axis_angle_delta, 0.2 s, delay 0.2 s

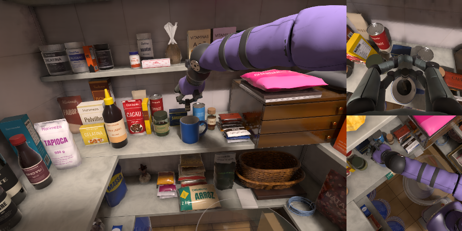R 699 137 1223, 72 15 -68, 21 -98 0, 0, tips 18 -6 143, 18 5 142, -18 15 146, -18 -12 145. Camera 66 189 1454, 90 1 -44, -3 -100 -7

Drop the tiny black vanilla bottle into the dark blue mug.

position: -3.7 -0.4 -3.1; rotation: -0.21 0.98 0.02 3.3; thumb: 0.0 1.5 -0.8; index: 0.0 -2.1 -1.2; middle: 0.0 -3.0 -1.6; ring: 0.0 2.8 -1.6
